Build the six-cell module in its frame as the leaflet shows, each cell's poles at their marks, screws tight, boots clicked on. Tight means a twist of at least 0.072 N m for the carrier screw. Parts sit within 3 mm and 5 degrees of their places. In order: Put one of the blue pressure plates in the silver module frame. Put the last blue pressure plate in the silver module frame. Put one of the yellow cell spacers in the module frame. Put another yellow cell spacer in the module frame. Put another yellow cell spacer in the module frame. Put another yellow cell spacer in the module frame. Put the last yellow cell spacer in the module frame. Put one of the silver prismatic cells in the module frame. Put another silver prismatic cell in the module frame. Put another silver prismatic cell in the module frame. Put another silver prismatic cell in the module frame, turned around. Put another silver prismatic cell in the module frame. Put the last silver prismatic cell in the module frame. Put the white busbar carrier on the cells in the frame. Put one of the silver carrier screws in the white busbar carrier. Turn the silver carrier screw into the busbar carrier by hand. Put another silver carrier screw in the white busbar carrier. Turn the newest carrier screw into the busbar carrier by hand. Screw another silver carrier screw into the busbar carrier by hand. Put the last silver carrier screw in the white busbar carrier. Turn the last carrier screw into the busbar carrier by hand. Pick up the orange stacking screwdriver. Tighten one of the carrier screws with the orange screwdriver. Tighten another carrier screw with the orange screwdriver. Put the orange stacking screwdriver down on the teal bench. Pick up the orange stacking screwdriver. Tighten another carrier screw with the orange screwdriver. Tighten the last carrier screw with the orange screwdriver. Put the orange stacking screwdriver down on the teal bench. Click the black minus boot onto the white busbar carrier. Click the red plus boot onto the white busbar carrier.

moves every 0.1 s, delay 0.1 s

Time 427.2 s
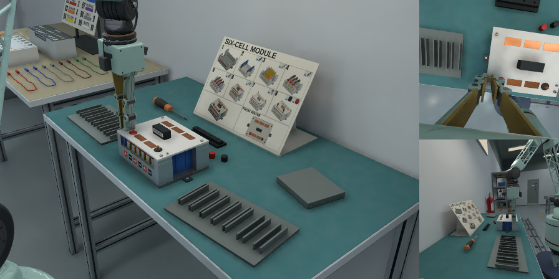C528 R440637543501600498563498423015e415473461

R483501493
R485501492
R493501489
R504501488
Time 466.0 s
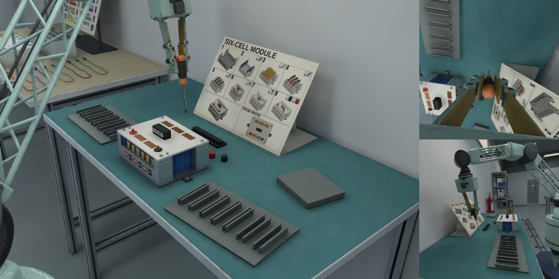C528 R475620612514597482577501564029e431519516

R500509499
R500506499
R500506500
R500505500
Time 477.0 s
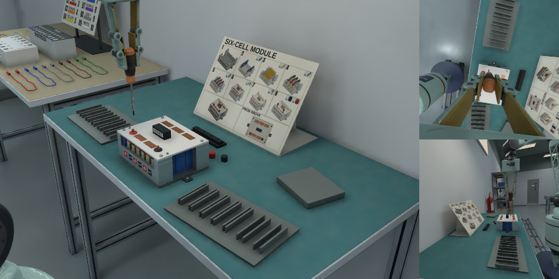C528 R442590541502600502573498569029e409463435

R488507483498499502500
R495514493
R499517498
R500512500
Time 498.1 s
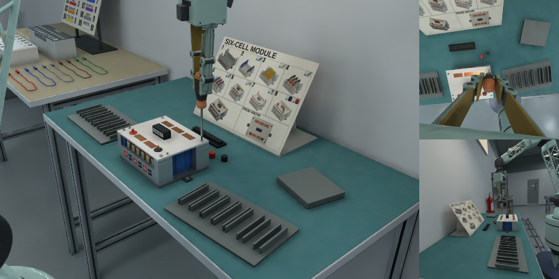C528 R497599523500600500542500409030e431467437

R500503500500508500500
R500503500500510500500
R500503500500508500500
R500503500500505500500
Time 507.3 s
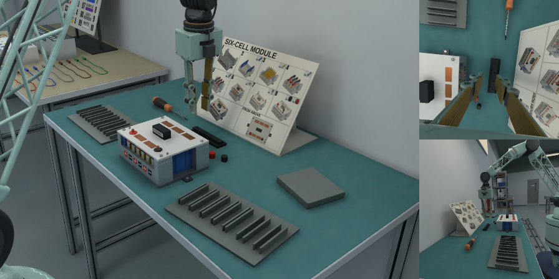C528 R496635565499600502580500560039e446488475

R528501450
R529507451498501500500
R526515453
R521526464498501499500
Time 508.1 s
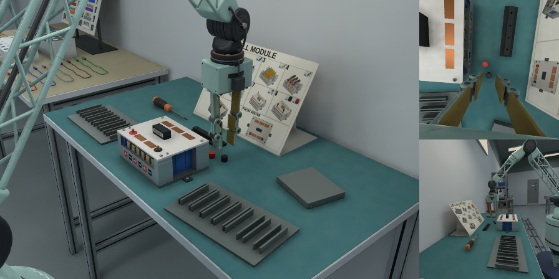C528 R513649535499600501581500558039e457488466

hold
hold
R500500501
hold
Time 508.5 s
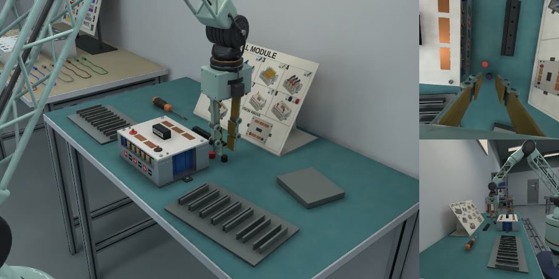C528 R513652535500600500581500558039e457488467

hold
R500507500
R500515500
R500518501
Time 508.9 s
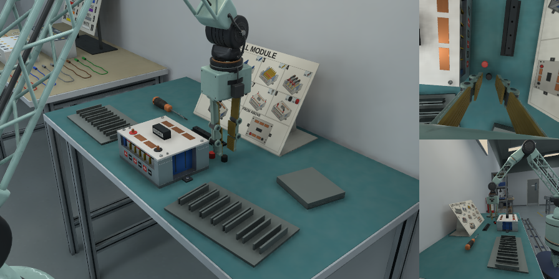C528 R513654535500600500581500558039e458490468

R499514500
R500508500
hold
hold
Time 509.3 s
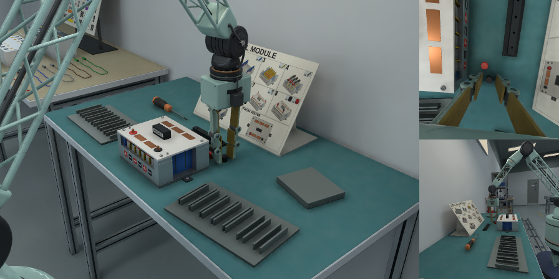C528 R513659535500600500581500558039e459491470

R499499500500500500462
hold
R500500500
hold
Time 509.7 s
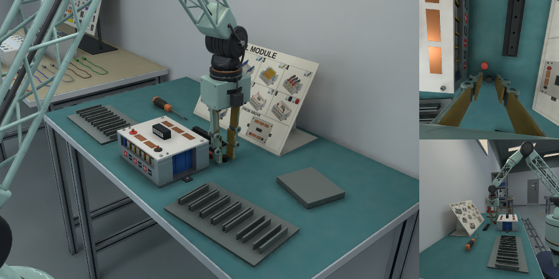C528 R512659535500600500581500558026e459491470

hold
hold
R500498500
R500490500
R500478500
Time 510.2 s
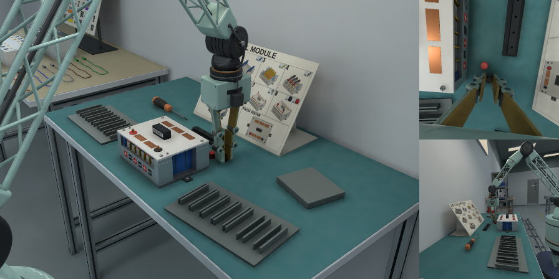C528 R513658535500600500581500558019e459491469

R500463500
R499453499
R492451496
R484456492
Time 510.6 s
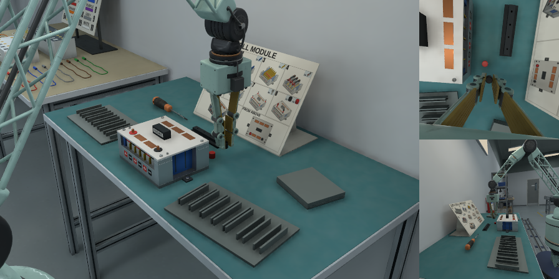C528 R512642535501600501581499558019e452483461

R471467485
R460478478
R453490475
R451496474
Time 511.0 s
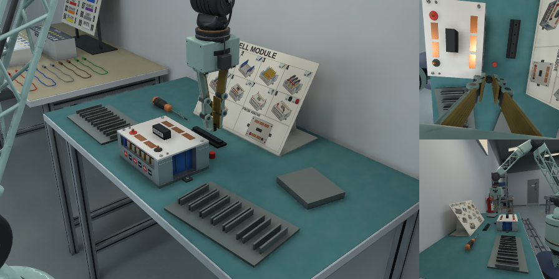C528 R499629528502600501581498558019e439473450

R451500474
R451500473
R454502475
R458504477
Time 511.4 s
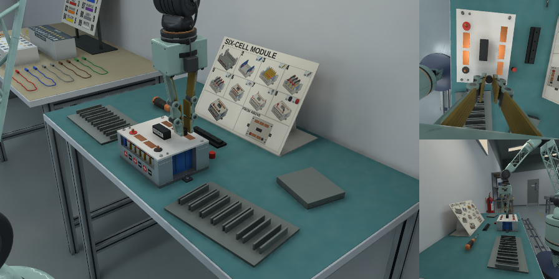C528 R479629517502600501581498558019e426467440

R468507483
R479507488
R490506495
R497503498
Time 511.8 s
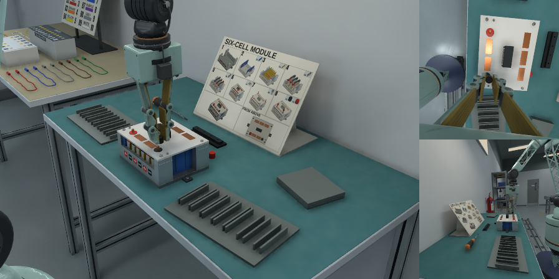C528 R467631510501600500581499558019e422465437

hold
hold
hold
hold
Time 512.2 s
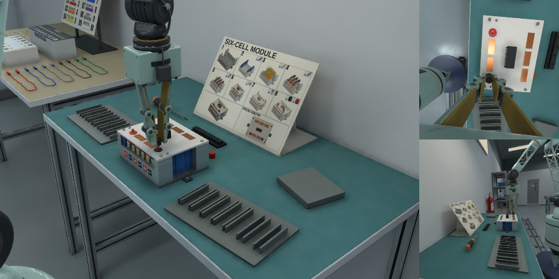C528 R467632510500600500581500558019e423465437

R500501499
R500503499
R500504500
R500505501
R500505500
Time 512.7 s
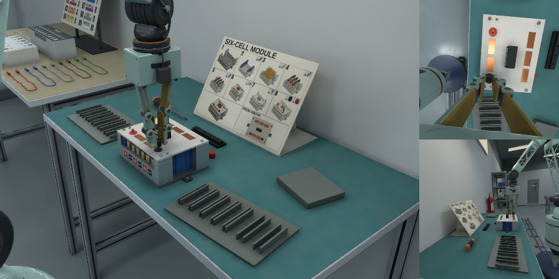C528 R467633510500600500581500558019e423465438

R500505500
R500504500
R500504500
R500504500
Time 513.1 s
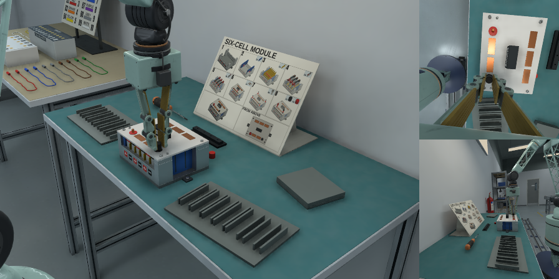C528 R467635510500600500581500558019e424466440

R500504500
R501506500
hold
hold
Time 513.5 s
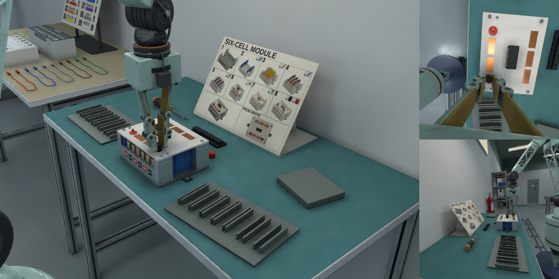C528 R467635510500600500581500559019e424466440

R500502500
R500499500
hold
hold
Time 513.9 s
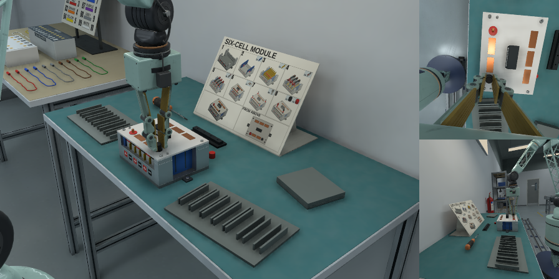C528 R467635510500600500581500558019e424466440

R500499500500500500515
R500499500500500500511
hold
hold
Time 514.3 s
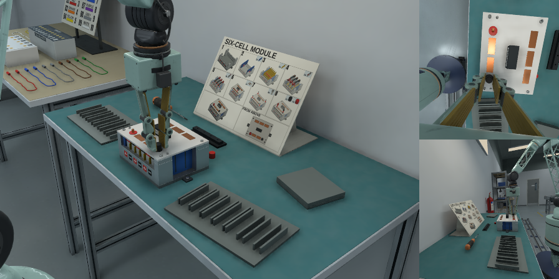C528 R467635510500600500581500558030e424466439

R500498500
R501489501500501500500
R503480502500503500508
R510477508500510500500
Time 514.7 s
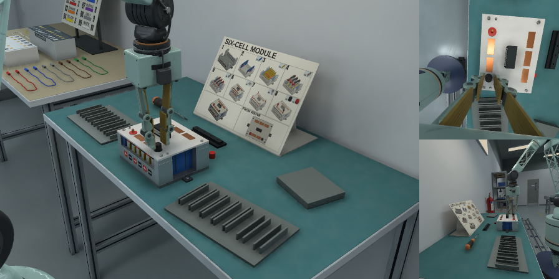C528 R467631510500600500582500557030e423465437

R519480516500519500500
R529487524499528501500
R535495528499534501500
R538501531500536500500
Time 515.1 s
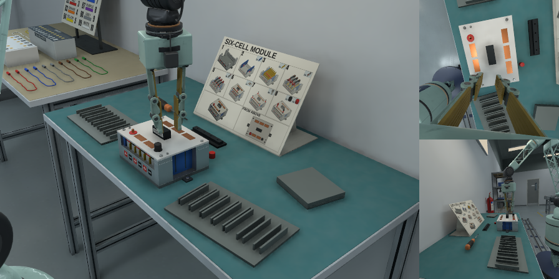C528 R478624519499600500597501523038e428467441

R538501530500537499500
R538501531500537499500
R538503531501536499500
R535507528501534498500
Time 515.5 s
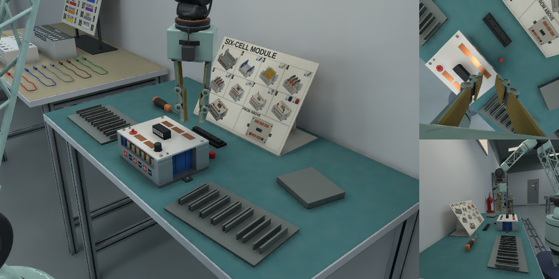C528 R494625532498600499595501470038e438474453

R531513525501530498500
R522527518501520498500
R512539509501511498500
R504547503
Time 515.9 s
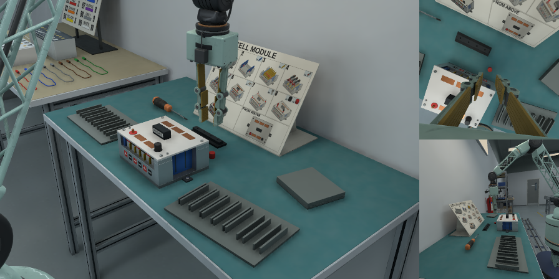C528 R503634540499600499581500442038e447482463

R501548500
R499539499
R500526499
R499513499
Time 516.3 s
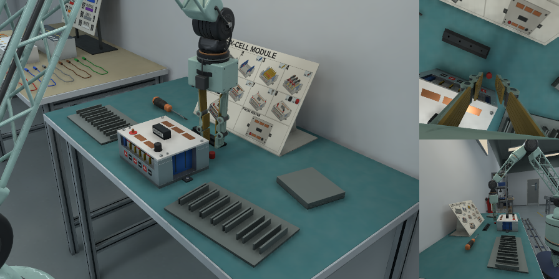C528 R503651540500600499581500441038e452487469

R500505500501500500500
hold
hold
R500507500
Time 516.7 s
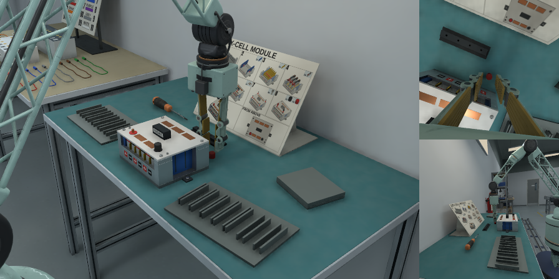C528 R503652540500600500581500441038e452488470

R500515500
R500518501
R500514500
R500508500
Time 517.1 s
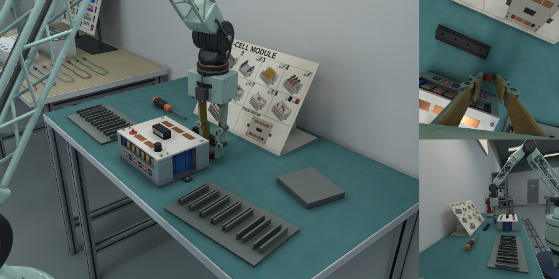C528 R503658540500600500581500441038e454490473

hold
hold
R500500500500500500462
hold
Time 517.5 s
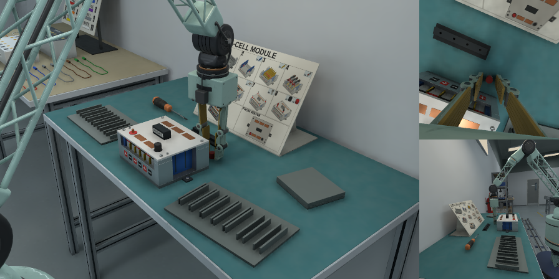C528 R503659540500600500581500441038e454491473

hold
hold
hold
hold
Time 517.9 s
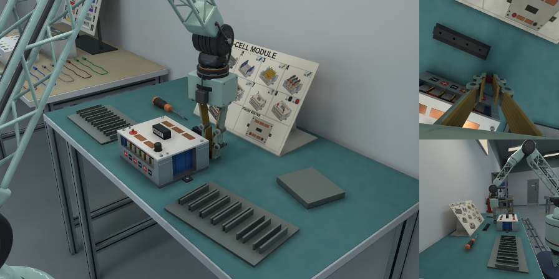C528 R503659540500600500581500441019e454491473

R500498499
R500490500
R500479500
R500465500
R499455500
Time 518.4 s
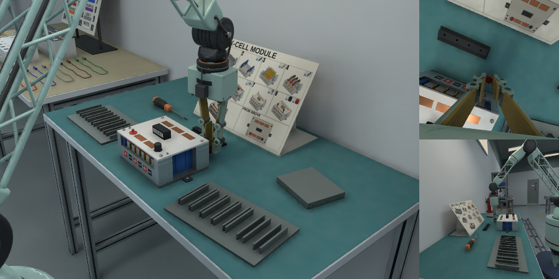C528 R503651540500600500581500441019e451487469

R496449500
R490452500
R476461498
R462472497
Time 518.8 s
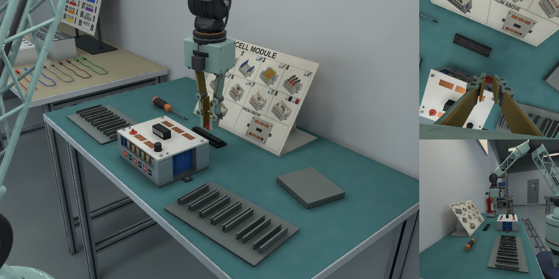C528 R498631539500600501581500441019e443479460

R452484497
R447493497
R446498497
R446500496
